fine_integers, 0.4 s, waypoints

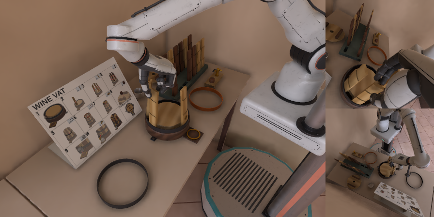R 436 421 1003, 2 3 -100, -7 -100 -4, 35, tips 21 38 177, 34 95 178, 9 95 178, -14 57 93, -30 56 83. Camera -69 865 1533, 53 -51 -68, -69 -72 0
43646,42110,100304,-31048,1135,-248,3528,2126,3820,17678,3380,9486,17821,918,9469,17765,-1429,5740,9318,-3029,5631,8330

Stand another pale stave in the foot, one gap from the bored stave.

43807,41789,104257,-31113,987,-142,3568,2144,3787,17676,3379,9527,17838,916,9476,17764,-1435,5739,9332,-3029,5531,8430
